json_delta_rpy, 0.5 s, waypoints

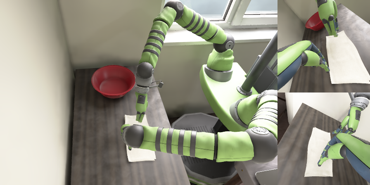R 623 102 875, -3 -8 -100, 35 93 -8, 6, tips 17 26 146, 15 59 144, 6 34 82. L 709 250 874, -2 7 -100, -22 97 8, 3, tips 17 -28 146, 15 -59 144, 6 -34 82. Camera 802 678 1703, -18 -66 -73, -98 18 7

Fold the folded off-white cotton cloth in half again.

{"right": {"position": {"x": -8.6, "y": 21.2, "z": -14.5}, "rotation": {"roll": 0.1, "pitch": 0.1, "yaw": 16.2}, "grip": 0.02, "thumb": {"thumb_x": -1.0, "thumb_y": -3.1, "thumb_z": -2.0}, "index": {"index_x": -0.1, "index_y": -0.2, "index_z": -0.1}, "middle": {"middle_x": 0.0, "middle_y": -0.9, "middle_z": 0.5}}, "left": {"position": {"x": -2.7, "y": -20.7, "z": -14.2}, "rotation": {"roll": -0.1, "pitch": 0.0, "yaw": -16.1}, "grip": 0.02, "thumb": {"thumb_x": -1.5, "thumb_y": 5.8, "thumb_z": -1.3}, "index": {"index_x": 0.1, "index_y": -0.5, "index_z": 0.0}, "middle": {"middle_x": 0.0, "middle_y": 0.1, "middle_z": 1.1}}}
